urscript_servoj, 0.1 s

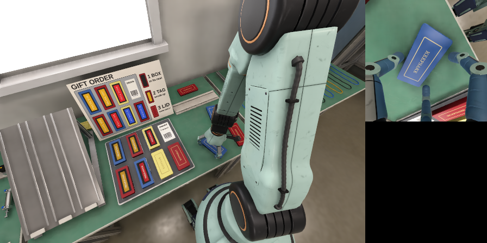R joints 20 20 147 24 6 -151, 239 -95 846, 0 0 -100, -32 95 0, 92, tips 0 -54 147, 47 27 147, -47 27 147. Torso joints 278. Base. Head -28 56. Camera 35 177 1516, 49 -26 -83, -47 -88 0
servoj([0.3422, 0.3541, 2.5576, 0.4105, 0.1100, -2.6440])
rq_move(90)
set_thumb([0.000, -0.054, 0.147])
set_index([0.047, 0.027, 0.147])
set_middle([-0.047, 0.027, 0.147])
set_torso([0.278])
set_base([0.000, 0.000, 0.0000])
set_head([-0.4898, 0.9765])

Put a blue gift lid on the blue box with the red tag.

servoj([0.3396, 0.3742, 2.5588, 0.5015, 0.0900, -2.7327])
rq_move(89)
set_middle([-0.048, 0.027, 0.147])
